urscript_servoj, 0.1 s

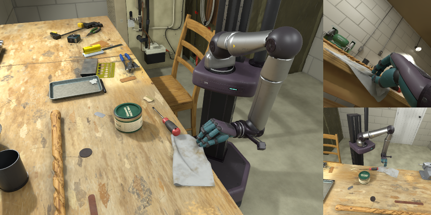R joints -43 69 1 115 89 -100 4, 456 52 817, 62 -63 -47, 33 -34 88, 2, tips 16 39 125, 24 55 126, 6 57 125, -10 41 66, -22 39 59. Torso joints 622. Camera 1119 196 1439, -74 -34 -57, -42 91 1
servoj([-0.7462, 1.1996, 0.0130, 2.0133, 1.5521, -1.7392, 0.0754])
rq_move(249)
set_thumb([0.016, 0.039, 0.125])
set_index([0.024, 0.055, 0.126])
set_middle([0.006, 0.057, 0.125])
set_ring([-0.010, 0.041, 0.066])
set_little([-0.022, 0.039, 0.059])
set_torso([0.622])

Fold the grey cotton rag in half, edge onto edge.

servoj([-0.7483, 1.2077, 0.0151, 2.0065, 1.5551, -1.7411, 0.0753])
rq_move(255)
set_thumb([0.015, 0.044, 0.125])
set_index([0.024, 0.049, 0.125])
set_middle([0.006, 0.053, 0.125])
set_ring([-0.010, 0.040, 0.066])
set_little([-0.021, 0.039, 0.059])
